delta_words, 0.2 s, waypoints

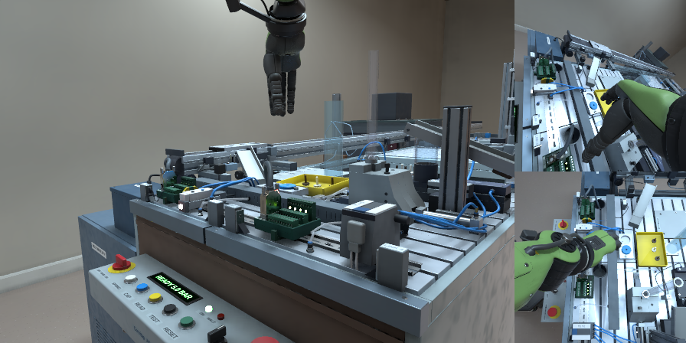R 38 -14 650, 0 100 0, 4 0 100, 96, tips 15 -12 123, 21 106 124, 4 106 125, -13 107 122. Camera 980, 0 15 99, 100 3 0

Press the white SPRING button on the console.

R close 14t548542494i502517491m500516497r499509497
